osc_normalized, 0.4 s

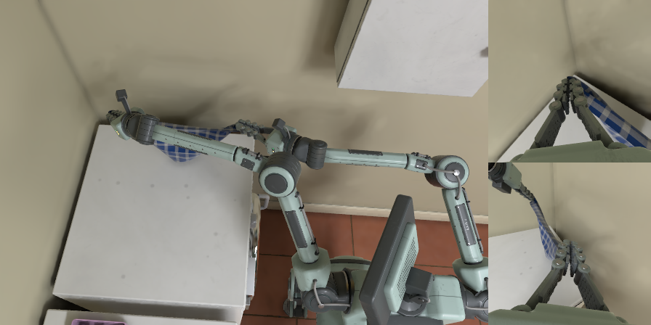R 508 443 1103, 49 82 -30, 83 -55 -13, 2. L 508 821 1106, 52 61 -60, 75 -66 -3, 2. Camera -124 434 2070, 47 0 -88, 6 -100 3

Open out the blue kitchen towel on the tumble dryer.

[-0.364, 0.004, -0.434, -0.082, 0.196, 0.069, 0.98, -0.360, 0.019, -0.439, -0.197, 0.179, -0.018, 1.00]
